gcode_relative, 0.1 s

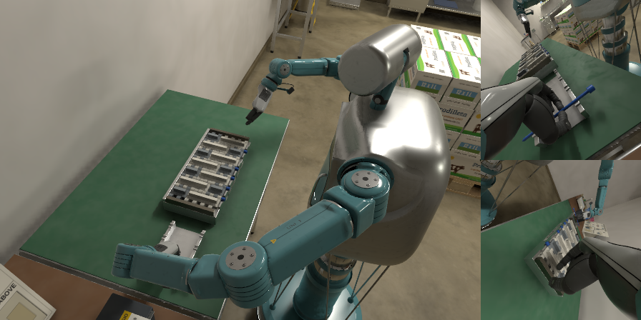R 442 -268 124, 42 0 -91, 0 100 0, 11, tips 16 29 124, 15 65 126, 6 44 74. L 470 365 23, -13 0 -99, 0 100 0, 0, tips 18 -35 106, 20 -52 107, 6 -43 71. Base. Camera 210 811 911, 17 -72 -67, -95 -30 8

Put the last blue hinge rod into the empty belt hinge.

T1 G91 G1 X0.0 Y0.0 Z0.0 A0.0 B0.0 C0.0 S10.9
T2 G91 G1 X-0.1 Y-0.6 Z5.7 A0.0 B0.0 C0.0 S0.4
